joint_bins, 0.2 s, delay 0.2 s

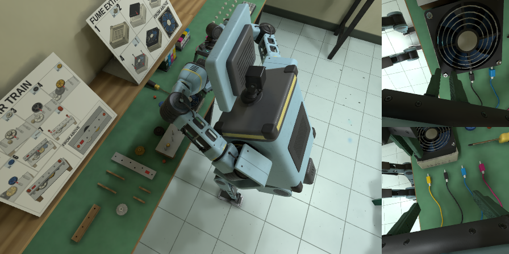R joints 108 70 -62 116 112 -82 -44, 451 -264 904, 1 50 -86, 100 0 1, 110. L joints 148 -6 -103 93 114 -74 156, 394 -114 879, 0 0 -100, 89 -45 0, 19. Torso joints 297. Base. Camera 119 595 1892, 21 -43 -88, -90 -43 0

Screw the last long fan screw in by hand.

128 128 128 128 128 128 128 255 128 128 128 128 128 128 128 30 128 128 128 128
